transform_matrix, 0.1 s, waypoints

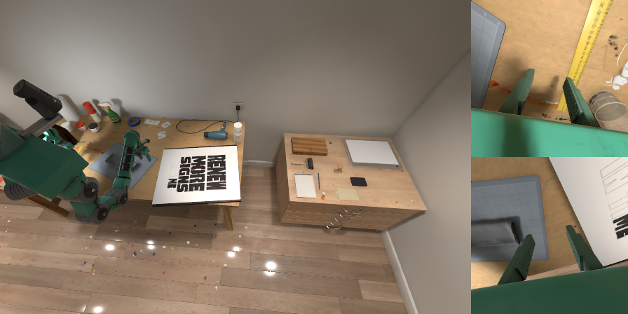R 413 -121 893, 0 4 -100, 12 -99 -4, 59. L 267 487 826, 1 -4 -100, -26 96 -4, 54. Base. Camera -115 -1068 2040, 55 24 -80, 37 -93 -2
right matrix: 0.992 0.122 -0.001 0.413 0.122 -0.992 0.036 -0.121 0.003 -0.036 -0.999 0.893; gripper: 0.059
left matrix: -0.966 -0.259 0.008 0.267 -0.259 0.965 -0.039 0.487 0.002 -0.039 -0.999 0.826; gripper: 0.054
base: 0.000 0.000 0.000

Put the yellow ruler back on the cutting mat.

right matrix: 0.989 0.145 -0.002 0.425 0.145 -0.989 0.003 -0.150 -0.001 -0.003 -1.000 0.904; gripper: 0.060
left matrix: -0.940 -0.342 -0.001 0.235 -0.342 0.940 -0.002 0.543 0.001 -0.002 -1.000 0.819
base: 0.000 0.001 0.000
